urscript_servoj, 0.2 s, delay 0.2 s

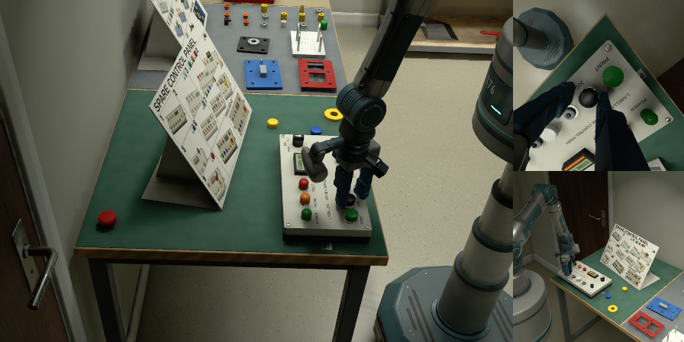R joints -19 66 96 0 18 85, 549 174 63, 0 0 -100, 91 41 0, 39. Torso joints 463. Base. Camera 871 1071 911, -10 -76 -64, -99 10 4
servoj([-0.3235, 1.1513, 1.6678, -0.0011, 0.3194, 1.4766])
rq_move(144)
set_torso([0.463])
set_base([0.000, 0.000, 0.0000])

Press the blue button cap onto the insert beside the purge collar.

servoj([-0.2877, 1.0757, 1.7273, 0.0000, 0.3350, 1.4398])
set_base([0.000, 0.000, -0.0002])
